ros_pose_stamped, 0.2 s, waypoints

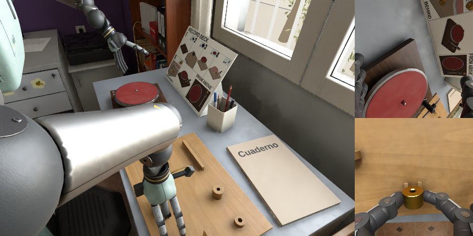R 350 -391 32, 0 0 -100, 1 -100 0, 21, tips 0 -21 144, 23 87 140, 0 18 146, -23 86 141. L 499 277 163, 51 -35 -79, 65 -44 62, 126, tips 0 75 145, 23 -74 147, 0 -74 147, -23 -74 147. Base. Camera 260 -687 592, 34 70 -63, 90 -44 0
right_pose: {position: {x: 0.3504, y: -0.3906, z: 0.0324}, orientation: {x: 1.000, y: 0.007, z: 0.001, w: 0.001}}
right_gripper: {position: 0.0208}
right_thumb: {thumb_x: 0.0000, thumb_y: -0.0209, thumb_z: 0.1439}
right_index: {index_x: 0.0230, index_y: 0.0868, index_z: 0.1403}
right_middle: {middle_x: 0.0000, middle_y: 0.0176, middle_z: 0.1456}
right_ring: {ring_x: -0.0230, ring_y: 0.0860, ring_z: 0.1413}
left_pose: {position: {x: 0.4992, y: 0.2771, z: 0.1631}, orientation: {x: 0.835, y: 0.444, z: 0.151, w: 0.288}}
left_gripper: {position: 0.1261}
left_thumb: {thumb_x: 0.0000, thumb_y: 0.0753, thumb_z: 0.1454}
left_index: {index_x: 0.0230, index_y: -0.0741, index_z: 0.1470}
left_middle: {middle_x: 0.0000, middle_y: -0.0743, middle_z: 0.1469}
left_ring: {ring_x: -0.0230, ring_y: -0.0741, ring_z: 0.1469}
base: {forward: 0.0000, left: 0.0000, turn_left: 0.000}

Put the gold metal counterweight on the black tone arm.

right_pose: {position: {x: 0.3504, y: -0.3911, z: 0.0368}, orientation: {x: 1.000, y: 0.006, z: 0.001, w: 0.001}}
right_gripper: {position: 0.0062}
right_thumb: {thumb_x: 0.0000, thumb_y: 0.0049, thumb_z: 0.1317}
right_index: {index_x: 0.0230, index_y: 0.0799, index_z: 0.1443}
right_middle: {middle_x: 0.0000, middle_y: -0.0199, middle_z: 0.1240}
right_ring: {ring_x: -0.0230, ring_y: 0.0810, ring_z: 0.1434}
left_pose: {position: {x: 0.4990, y: 0.2773, z: 0.1632}, orientation: {x: 0.835, y: 0.444, z: 0.151, w: 0.288}}
left_thumb: {thumb_x: 0.0000, thumb_y: 0.0752, thumb_z: 0.1455}
left_index: {index_x: 0.0230, index_y: -0.0740, index_z: 0.1471}
left_middle: {middle_x: 0.0000, middle_y: -0.0736, middle_z: 0.1472}
left_ring: {ring_x: -0.0230, ring_y: -0.0734, ring_z: 0.1470}
